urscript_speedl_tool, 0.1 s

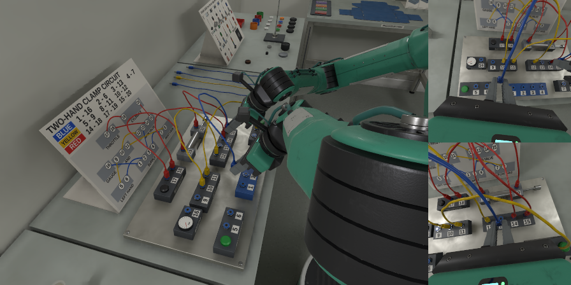R 47 551 725, -56 81 17, 28 0 96, 12. L 54 499 498, -52 81 27, 45 0 89, 12. Base. Camera 684, 0 65 76, 100 1 0

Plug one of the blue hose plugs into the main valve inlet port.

speedl(in_tool([-0.011, 0.003, 0.125, 0.00, 0.00, 0.00]), a=5) # right
rq_move(255) # right
speedl(in_tool([-0.033, -0.012, 0.048, -0.02, 0.04, 0.05]), a=5) # left
rq_move(254) # left
set_base([0.000, 0.000, 0.00])
